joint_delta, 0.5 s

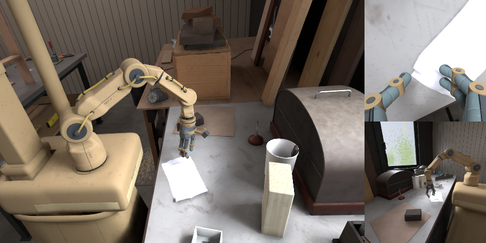R joints -28 54 84 -20 57 133, 372 150 48, -6 -11 -99, -45 -88 12, 36, tips 0 -25 123, 10 24 124, -10 25 124. Torso joints 526. Camera 436 -550 644, -9 84 -54, 99 5 -9

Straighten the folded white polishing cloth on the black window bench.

R492554475507468520501t500500500i500500500m500499500
